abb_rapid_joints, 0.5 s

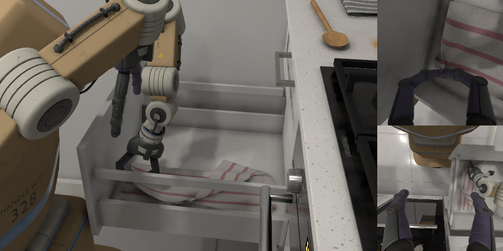R joints 164 -17 -114 47 56 116 -151, 327 44 834, -12 0 -99, 0 100 0, 126, tips 0 -74 146, 0 74 147. L joints -41 143 56 137 -57 25 26, 259 236 489, -37 -6 -93, 87 33 -37, 0, tips 0 11 130, 0 -6 129. Torso joints 59. Camera 543 -623 1245, -13 83 -55, 99 15 0
T_ROB_R: MoveAbsJ [163.7,-17.3,-114.2,46.6,56.2,115.7,-151.5], vmax, fine, tool0;
T_ROB_R: g_MoveTo 126.1;
T_ROB_R: Set_thumb [0.0,-74.4,146.1];
T_ROB_R: Set_index [0.0,73.6,146.7];
T_ROB_L: MoveAbsJ [-41.3,143.2,56.0,137.3,-57.3,24.6,26.0], vmax, fine, tool0;
T_ROB_L: g_MoveTo 0.3;
T_ROB_L: Set_thumb [0.0,11.4,130.1];
T_ROB_L: Set_index [0.0,-5.5,129.5];
Set_torso [59.0];

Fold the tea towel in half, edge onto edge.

T_ROB_L: MoveAbsJ [-41.4,143.3,56.0,137.3,-57.2,24.5,26.1], vmax, fine, tool0;
T_ROB_L: g_MoveTo 34.4;
T_ROB_L: Set_thumb [0.0,25.4,130.1];
T_ROB_L: Set_index [0.0,-24.5,130.5];
